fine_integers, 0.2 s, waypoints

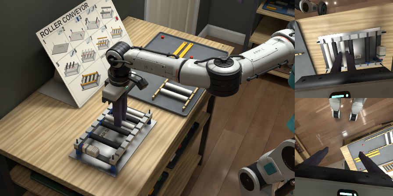R 440 33 1103, 0 0 -100, 0 100 0, 128. L 269 710 877, 0 0 -100, -53 85 0, 17. Base. Camera -530 1118 1732, 65 -41 -64, -51 -86 4
43952,3287,110273,-4,-31415,0,12800,26943,71024,87652,-8608,30211,-63,1668,0,0,0

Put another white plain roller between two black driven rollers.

43949,3288,110274,-3,-31415,0,12800,26946,71020,87656,-8596,30196,-68,3168,-28,-1,1
